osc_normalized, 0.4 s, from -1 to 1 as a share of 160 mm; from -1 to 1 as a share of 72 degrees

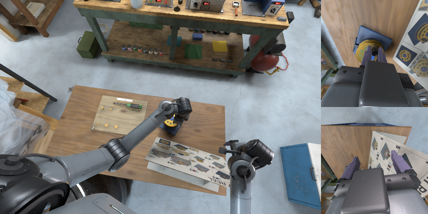R 401 -245 199, 0 0 -100, -86 -52 0, 94. L 474 52 105, 0 0 -100, -99 -15 0, 19. Base. Camera 210 27 911, 33 18 -93, 47 -88 0

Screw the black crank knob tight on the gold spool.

[0.000, 0.000, 0.000, 0.000, 0.000, 0.000, -1.00, 0.003, 0.007, -0.001, -0.002, 0.003, -0.611, 0.99, 0.000, 0.000, 0.000]
